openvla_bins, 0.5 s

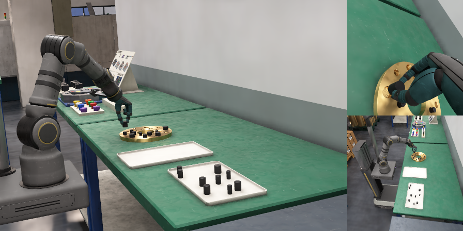R -197 21 1841, 6 98 20, 66 -19 73, 9, tips 13 23 105, 13 52 106, 6 37 54. Base. Camera 441, -5 -98 -20

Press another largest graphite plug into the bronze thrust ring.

128 130 128 128 128 128 0 128 128 128 128 128 128 128 128 128 128 128 128
